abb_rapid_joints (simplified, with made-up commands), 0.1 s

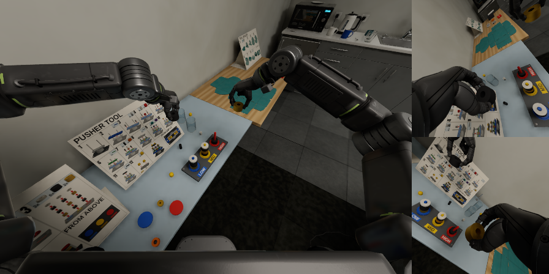R joints 82 43 -68 92 89 -69 -8, 573 -128 321, 0 0 -100, 57 82 0, 31, tips 12 17 104, 21 60 105, 5 60 105, -8 36 47, -18 35 43. L joints 111 46 -106 117 70 -65 65, 519 121 320, 0 0 -100, -97 22 0, 31, tips 13 -16 104, 20 -60 105, 6 -59 105, -9 -36 47, -18 -35 43. Torso joints 836. Base. Head 0 50. Camera 132 0 651, 64 0 -77, 0 -100 0
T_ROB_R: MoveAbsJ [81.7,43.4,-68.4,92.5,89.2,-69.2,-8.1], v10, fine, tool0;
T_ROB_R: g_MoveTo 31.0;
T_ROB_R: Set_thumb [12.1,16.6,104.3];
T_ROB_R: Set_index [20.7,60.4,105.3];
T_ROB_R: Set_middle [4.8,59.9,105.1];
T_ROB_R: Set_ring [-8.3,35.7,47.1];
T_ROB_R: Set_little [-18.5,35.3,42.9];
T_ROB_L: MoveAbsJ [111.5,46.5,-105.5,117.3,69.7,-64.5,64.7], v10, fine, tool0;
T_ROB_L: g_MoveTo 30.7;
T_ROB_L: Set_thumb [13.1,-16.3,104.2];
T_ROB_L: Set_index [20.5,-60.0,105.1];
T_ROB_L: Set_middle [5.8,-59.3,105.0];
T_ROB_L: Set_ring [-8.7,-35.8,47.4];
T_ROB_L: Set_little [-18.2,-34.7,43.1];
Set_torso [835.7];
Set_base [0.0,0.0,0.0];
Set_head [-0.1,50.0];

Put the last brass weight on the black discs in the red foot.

T_ROB_R: MoveAbsJ [81.8,43.4,-68.4,92.4,89.2,-69.2,-8.1], v10, fine, tool0;
T_ROB_R: g_MoveTo 16.1;
T_ROB_R: Set_thumb [13.3,31.5,101.2];
T_ROB_R: Set_index [19.8,53.3,104.0];
T_ROB_R: Set_middle [5.6,53.8,103.1];
T_ROB_R: Set_ring [-8.3,35.8,46.9];
T_ROB_R: Set_little [-18.0,34.4,43.5];
T_ROB_L: MoveAbsJ [110.9,45.8,-105.6,116.7,69.3,-63.9,64.6], v30, fine, tool0;
T_ROB_L: g_MoveTo 16.2;
T_ROB_L: Set_thumb [14.1,-32.0,100.5];
T_ROB_L: Set_index [19.3,-51.9,103.3];
T_ROB_L: Set_middle [5.0,-53.4,102.7];
T_ROB_L: Set_ring [-8.8,-36.1,47.2];
T_ROB_L: Set_little [-17.6,-33.9,43.7];
Set_base [0.0,-0.1,0.0];
